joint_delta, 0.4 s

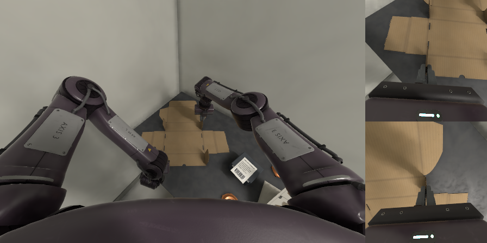R joints 80 -2 -123 24 -65 24 -56, 637 -130 67, 0 -1 -100, 2 -100 1, 2. L joints 90 11 -142 123 -57 -60 22, 358 117 59, 58 1 -81, 1 -100 0, 4. Torso joints 859. Base. Head 0 53. Camera 132 0 711, 60 0 -80, 0 -100 0

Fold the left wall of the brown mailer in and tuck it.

R497493492487500510497498 L498500500499498494501497
